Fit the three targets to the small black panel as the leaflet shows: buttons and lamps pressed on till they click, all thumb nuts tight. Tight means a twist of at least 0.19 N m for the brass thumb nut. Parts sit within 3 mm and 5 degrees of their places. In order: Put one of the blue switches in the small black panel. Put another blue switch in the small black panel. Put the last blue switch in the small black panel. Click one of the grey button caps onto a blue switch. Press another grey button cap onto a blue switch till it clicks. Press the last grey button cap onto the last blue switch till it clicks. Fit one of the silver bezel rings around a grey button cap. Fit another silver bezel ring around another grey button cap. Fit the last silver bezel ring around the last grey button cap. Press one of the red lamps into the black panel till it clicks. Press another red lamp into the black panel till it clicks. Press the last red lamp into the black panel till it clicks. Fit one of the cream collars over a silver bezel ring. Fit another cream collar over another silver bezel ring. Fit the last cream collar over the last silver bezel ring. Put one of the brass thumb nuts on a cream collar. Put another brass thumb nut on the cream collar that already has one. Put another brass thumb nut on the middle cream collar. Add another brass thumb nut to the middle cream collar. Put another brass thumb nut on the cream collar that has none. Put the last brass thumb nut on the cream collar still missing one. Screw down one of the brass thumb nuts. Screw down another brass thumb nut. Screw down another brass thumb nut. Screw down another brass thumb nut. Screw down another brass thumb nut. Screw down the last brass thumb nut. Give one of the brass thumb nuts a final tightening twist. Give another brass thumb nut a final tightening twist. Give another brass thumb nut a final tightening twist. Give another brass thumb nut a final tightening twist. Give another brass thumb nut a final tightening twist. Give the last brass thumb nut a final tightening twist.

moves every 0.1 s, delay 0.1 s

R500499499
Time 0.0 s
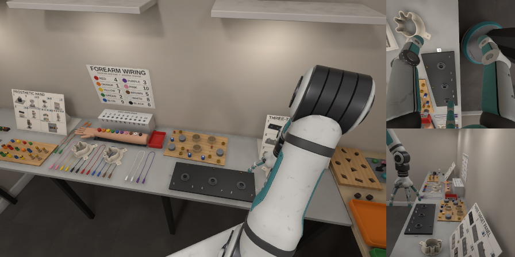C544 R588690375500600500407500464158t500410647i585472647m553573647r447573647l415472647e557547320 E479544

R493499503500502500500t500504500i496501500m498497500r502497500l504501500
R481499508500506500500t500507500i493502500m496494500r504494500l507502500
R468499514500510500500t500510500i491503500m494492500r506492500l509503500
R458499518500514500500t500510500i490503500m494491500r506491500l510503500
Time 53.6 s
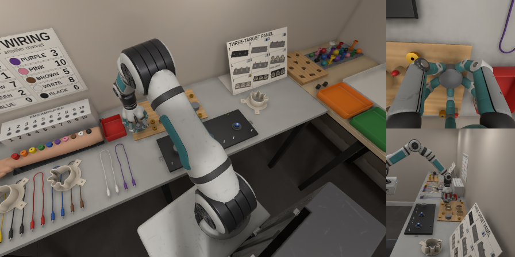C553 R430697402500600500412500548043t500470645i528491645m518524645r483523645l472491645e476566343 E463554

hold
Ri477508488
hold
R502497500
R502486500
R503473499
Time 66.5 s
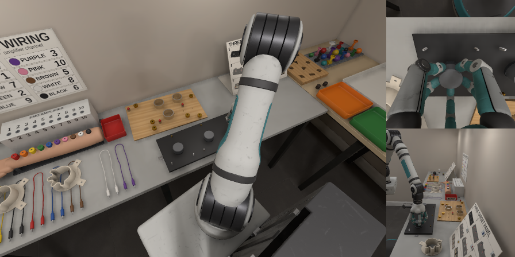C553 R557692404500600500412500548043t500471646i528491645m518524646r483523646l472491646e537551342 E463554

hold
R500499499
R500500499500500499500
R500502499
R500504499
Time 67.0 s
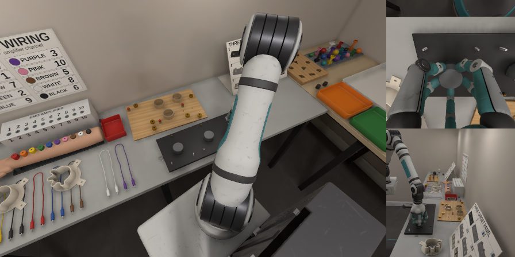C553 R557693404501600500412501548043t500471646i528491645m518524646r483523646l472491646e537552342 E463554

R500505499
R500505499
R500505499
R500505499
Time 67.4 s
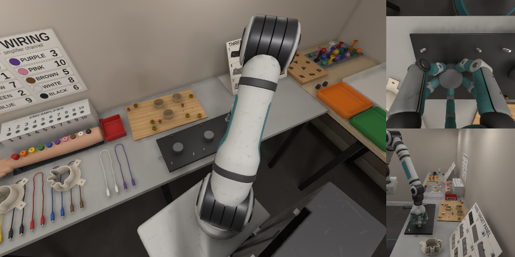C553 R557695404501600500412501548043t500471646i528491645m518524646r483523646l472491646e537553343 E463554

R500507499
R500509499
R500500500t500521489i474510486r518478485l528506485
Ri474508486r517477485l527509485
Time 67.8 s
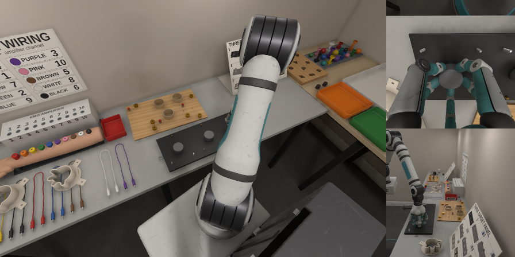C553 R557695404501600500412501548043t500471646i528491645m518524646r483523646l472491646e537553344 E463554

R500500499
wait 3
Rt500516493i479507490m486481489r513482489l522507489
Rt500506498i493502497m495493497r505494497l508502497
Rt500499500i500500501m500500501r500500501l500500501
Ri501500500m500501500r500501500l499500500
Rt500499500
Ri500500499m500500499r500500499l500500499
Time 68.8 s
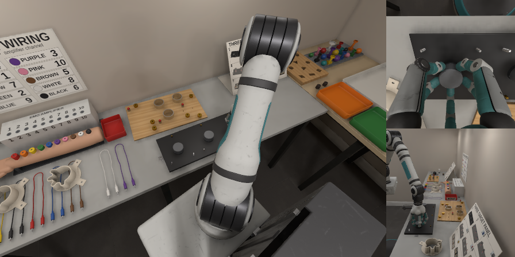C553 R557695404501600500412501548047t500469647i530490646m519526647r482525646l470491646e537553343 E463554

Rt500498499i502499499m501502499r499502499l498499499
Rt500494500i506498500m503504500r496505500l494498500
Rt500493500i507498501m504505500r496506501l493497501
Rt500496501i504498501m502503501r497504501l496498501
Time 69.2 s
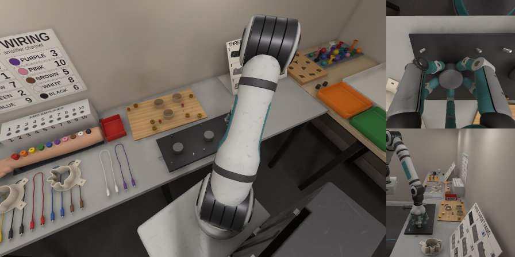C553 R557695404501600500412501548056t500464646i534489646m521529646r479529646l466489646e537553343 E463554

Rt500499500m501501500
hold
hold
R500486499
R497474500t500498500i502500500m501502500r499501500l498500500
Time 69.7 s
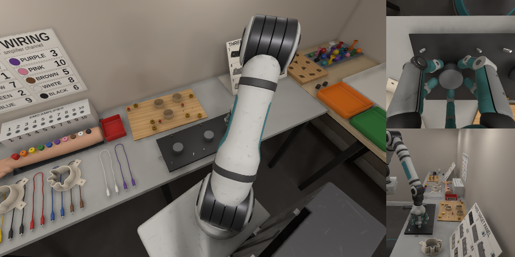C553 R557691404501600500412501548059t500463646i536488646m522530646r478530647l464488647e537552342 E463554

R483470505t500495500i504499500m503504500r497504500l496499500
R468475511
R457484516i503499500r498503500l497499500
R451494517
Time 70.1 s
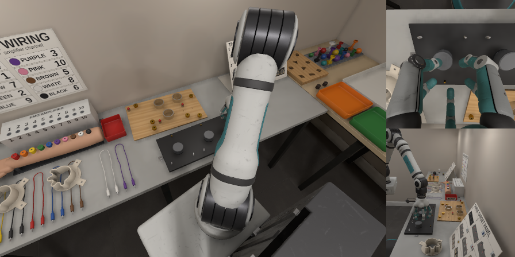C553 R545683409501600500412501548068t500458646i539487646m525534646r475534647l461487647e530548339 E463554

R450499518
R450499518
R450499518
R450499517
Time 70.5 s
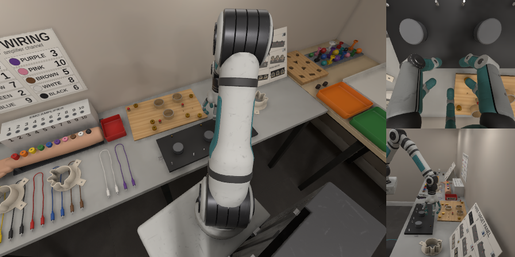C553 R523682417501600500412501548068t500458646i540487646m525534646r475534647l460487647e521550343 E463554

R451499517
R451499518
R450499518
R450500518
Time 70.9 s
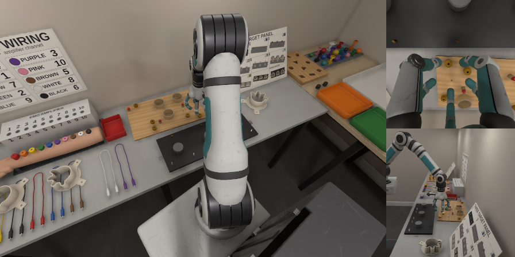C553 R502682425501600499412501548068t500458646i540487646m525534646r475534647l460487647e511555347 E463554

R451500517
R451499518
R450499518
R450499518
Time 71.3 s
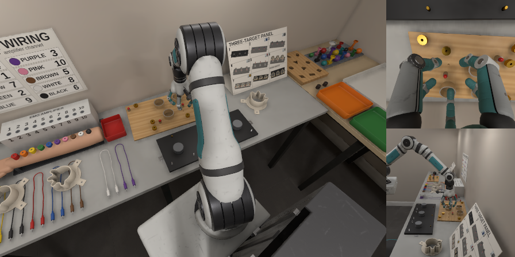C553 R477683434501600499412501548068t500458646i540487646m525534646r475534647l460487647e502562352 E463554

R451499518
R452499517
R456501515
R463503513
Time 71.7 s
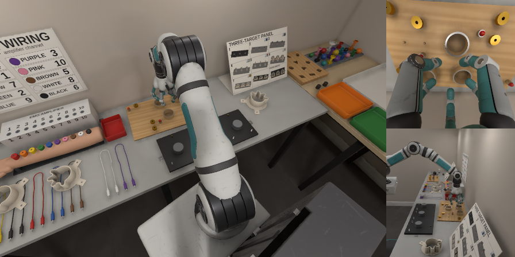C553 R459683440501600499412501548068t500458646i540487646m525534646r475534647l460487647e492572357 E463554

R475507509
R486511505
R495508502
hold
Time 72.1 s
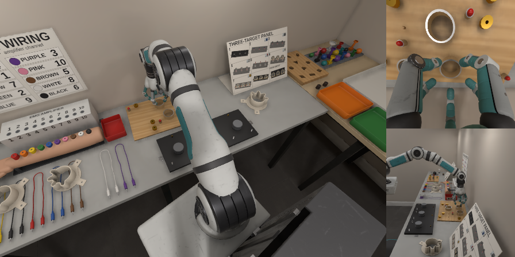C553 R452687443501600499412501548068t500458646i540487646m525534646r475534647l460487647e488579359 E463554

hold
R501498499500500501500
hold
hold
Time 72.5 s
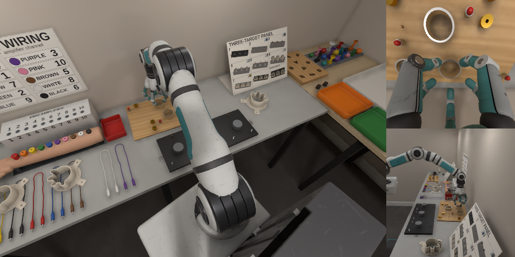C553 R452686443500600499412500548068t500458646i540487646m525534646r475534647l460487647e488579359 E463554

R502507500
R502514501
R502519501
R501519500
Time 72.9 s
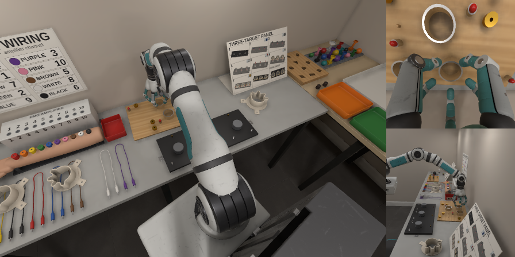C553 R452692444500600499412500548068t500458646i540487646m525534646r475534647l460487647e488582361 E463554

R501514499
R501508499
R501504499
hold
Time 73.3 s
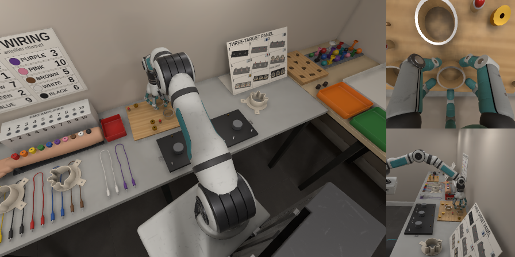C553 R452697444500600499412500548068t500458646i540487646m525534646r475534647l460487647e488585362 E463554

hold
Rt500501500i499501500m499499500r501499500l502501500
Rt500505500i495502500m497496500r503496500l505502500
Rt500508500i492503500m495493500r505493500l508503500
Rt500510500i490503500m494492500r506491500l505501500
Rt500505500i495501500m497496500r503496500l505501500
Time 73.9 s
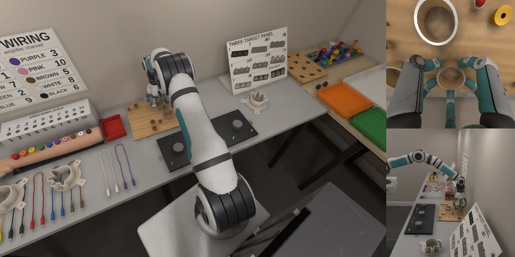C553 R452697444500600499412500548058t500464646i535489647m522530647r478530647l465489647e488585362 E463554

Rt500501500i499500500m499499500r501499500l502500500
Rt500506497i490503496m495492496r506492496l511504496
Rt500512495i482506492m489485492r511485492l519506492
Rt500517493i476508489m486480489r515480489l524508489
Rl522508489
Ri478508490r513481490l522508490
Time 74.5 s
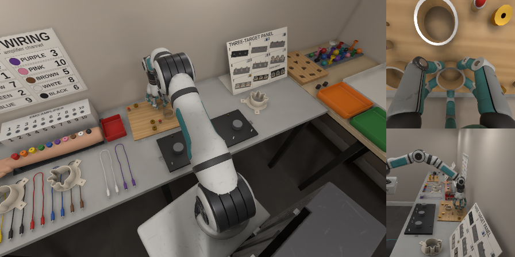C553 R452697444500600499412500548052t500467646i533489646m520528646r480528646l468489646e488585362 E463554

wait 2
R500485499
R501472497
R505463489
R510463477
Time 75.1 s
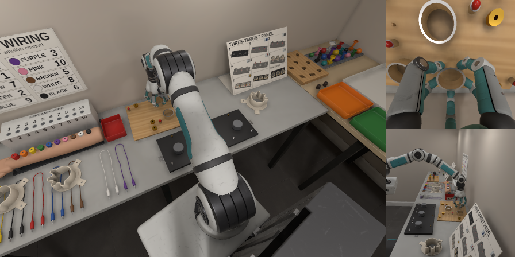C553 R452689443500600500412500548052t500467646i533489646m520528646r480528646l468489646e489577358 E463554

R515473464
R519487454
R521496450
R522498449
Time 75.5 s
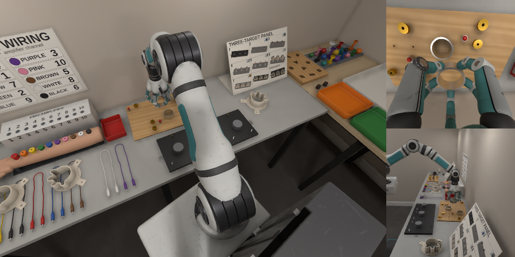C553 R459680427500600500412500548052t500467646i533489646m520528646r480528646l468489646e494559347 E463554

R522499449
R521499449
R521499449
R521499449
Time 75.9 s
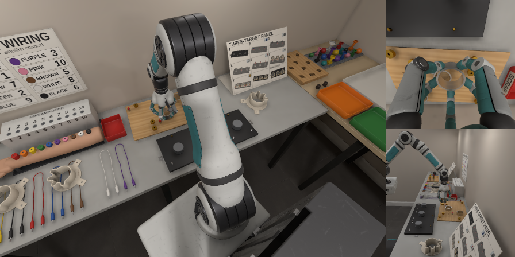C553 R469680402500600500412500548052t500467646i533489646m520528646r480528646l468490646e499547334 E463554

R521499449
R521499450i478509489m487481490l521508490
R521499451
R520501454
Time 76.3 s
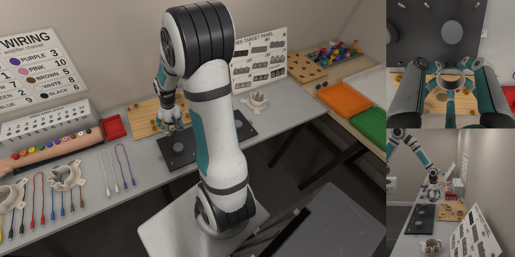C553 R477680383500600500412500548052t500467646i533489646m520528646r480528646l468490646e504538322 E463554

R516507463
R511512475
R506513487
R502512496
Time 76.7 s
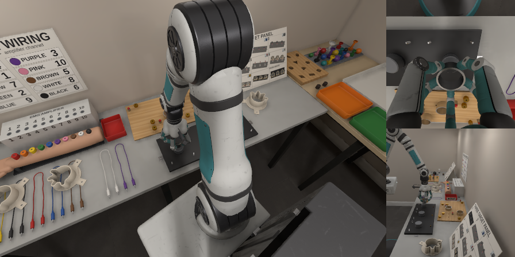C553 R482684369500600500412500548052t500467646i533489646m520528646r480528646l468490646e506537318 E463554

R501507499
hold
hold
R501500500
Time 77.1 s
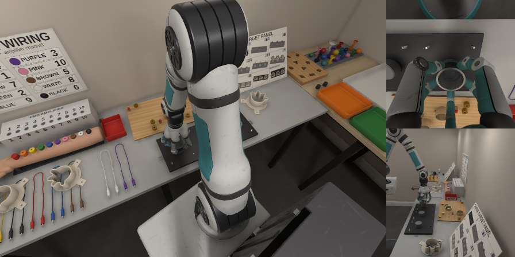C553 R483687369500600499412500548052t500467646i533489646m520528646r480528646l468490646e505538320 E463554

R502503501
R502507500
R501510500
R501514500
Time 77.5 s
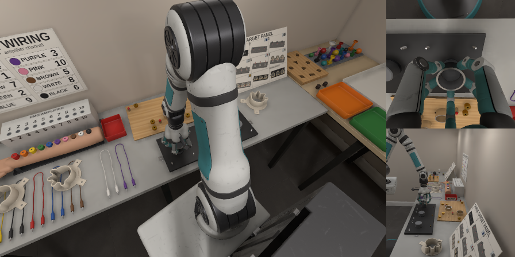C553 R483690369500600499412500548052t500467646i533489646m520528646r480528646l468490646e504539323 E463554

R501516500
R501514499i479509490m488481490r512480490l521509490
R501510499
hold
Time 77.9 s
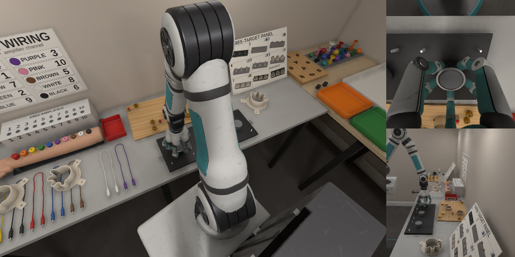C553 R483696369500600499412500548052t500467646i533489646m520528646r480528646l468490646e502542328 E463554

hold
R501500499
hold
Rt500511495i484507493m491485493r509485493l516507493
Rt500504498i494503498m497495498r503495498l506502498
Rt500499500i501500500m500501500r500500501l499500500
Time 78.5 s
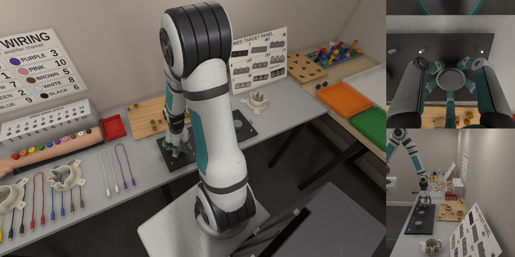C553 R483696369500600500412500548056t500465646i535489646m521530646r479530647l466489647e501542328 E463554

Rr500501500
Rt500499500m501500500
Rt500499500i501500500m501500500r500500499l499500500
Rt500497500i503499500m502502500r498502500l498499500
Rt500493500i506498500m504505500r496504500l494498500
Rt500494500r496505500
Ri503499500m502503500r498503500
hold
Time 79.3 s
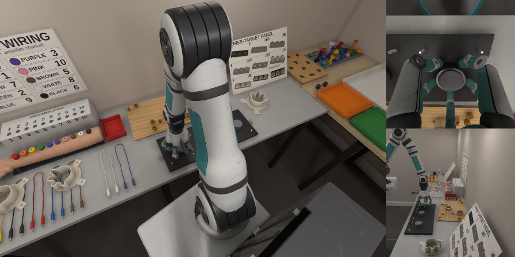C553 R483696369500600499412500548067t500459646i539487646m524534646r475534647l461487647e501542328 E463554

hold
R500486500
R500474503
R496471518
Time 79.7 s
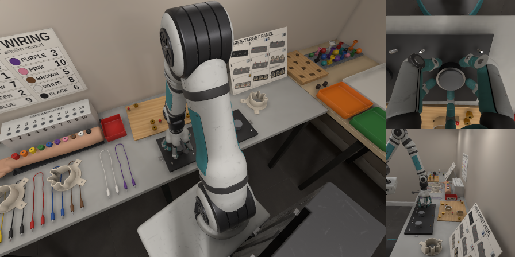C553 R483692369500600500412500548068t500458646i540487646m525534646r475534647l460487647e504540323 E463554

R490477535
R486486547
R486495551
R486499552
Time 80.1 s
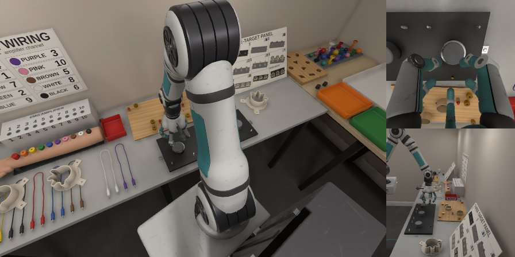C553 R477684388500600499412501548068t500458646i540487646m525534646r475534647l460487647e502543329 E463554

R485500552
R485499551
R486499550
R487500546
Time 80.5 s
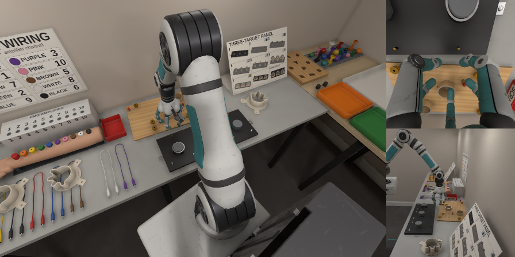C553 R472684407500600499412501548068t500458646i540487646m525534646r475534647l460487647e498552341 E463554

R489501539
R492504529
R495506518
R498504508
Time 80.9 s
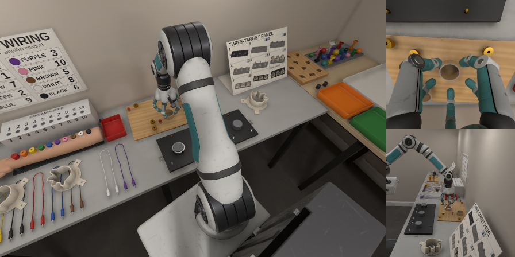C553 R467686422500600499412501548068t500458646i540487646m525534646r475534647l460487647e496560349 E463554

hold
hold
R501499499
R501500500
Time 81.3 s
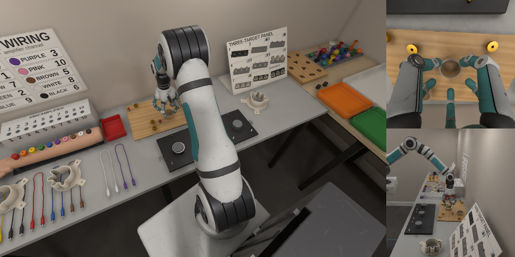C553 R467687424500600499412500548068t500458646i540487646m525534646r475534647l460487647e496561349 E463554

R501506500
R501513499
R501518499
R501519499
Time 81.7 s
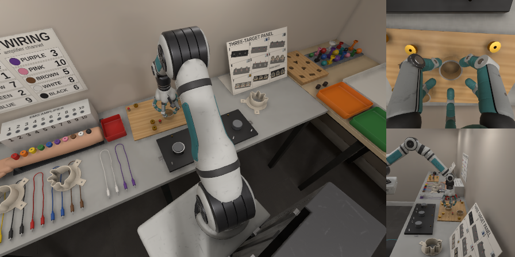C553 R467691424500600499412500548068t500458646i540487646m525534646r475534647l460487647e495563351 E463554

R501514499
R501509499
hold
hold
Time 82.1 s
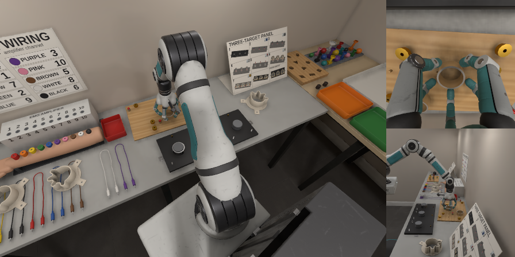C553 R467697424500600499412500548068t500458646i540487646m525534646r475534647l460487647e494566353 E463554

Rt500501500i499500500m499499500r501499500l502500500
Rt500504500i495501500m497496500r503496500l505501500
Rt500508500i492503500m495493500r505493500l508503500
Rt500510500i490503500m494491500r506491500l510503500
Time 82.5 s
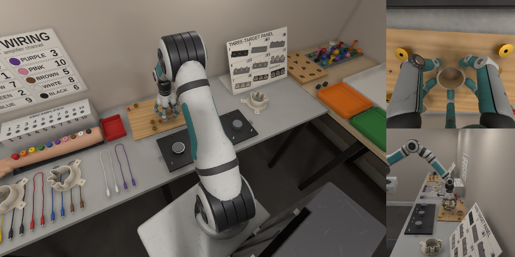C553 R467696424500600499412500548061t500462646i536488647m522531646r477531647l464488647e494566353 E463554

Rt500503499i495502498m497496498r503495498l506502498
Rt500507497i488504495m493490495r507490495l512504495
Rt500513494i480507491m488483491r512484491l520506491
Rt500515494i479507491m487482491r513483491l521507491
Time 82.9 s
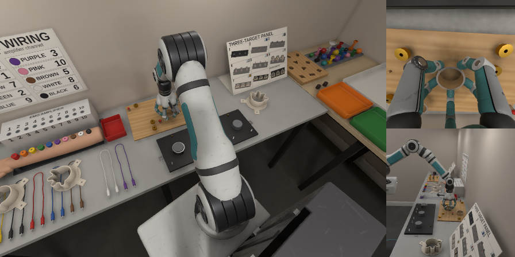C553 R467696424500600499412500548052t500466646i532489646m520528645r480527645l468490646e494566353 E463554

Rr512484492
Rm489483492
Rl520506491
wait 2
R500487499
R502474498
R509465494
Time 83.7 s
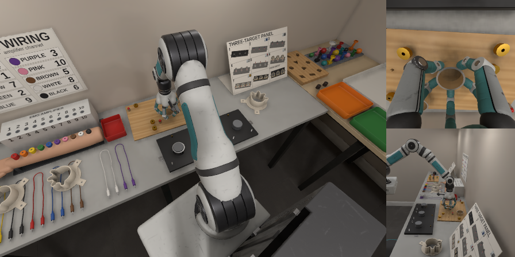C553 R467691423500600500412500548052t500466646i532489646m520528645r480527645l468490646e495563351 E463554

R519464487
R530474479
R538487473
R542495471500500500500
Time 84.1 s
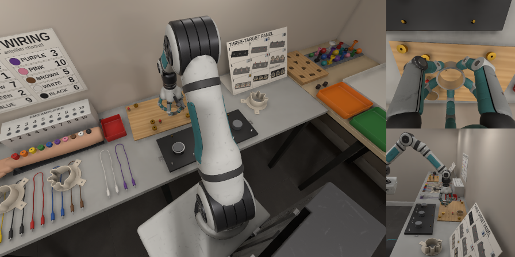C553 R479681416500600500412500548052t500466646i532489646m520528645r480527645l468490646e502552342 E463554

R543498470
R543499469
R542499470
R542499470
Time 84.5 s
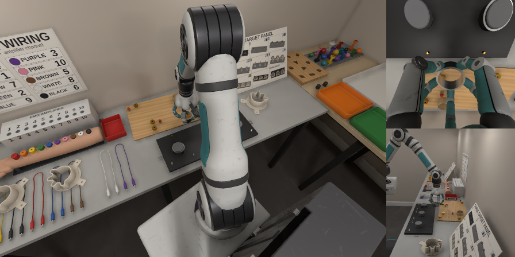C553 R497680403499600500412499548052t500466646i532489646m520528645r480527645l468490646e511544334 E463554

R542500470i480508491l521505491
R542500470
R539502472
R531506478
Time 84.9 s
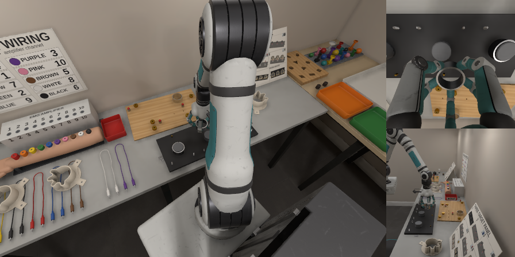C553 R514681391499600500412499548052t500466646i532489646m520528645r480527645l468489646e518539326 E463554

R521511485
R510512493
R503512497
R501507499
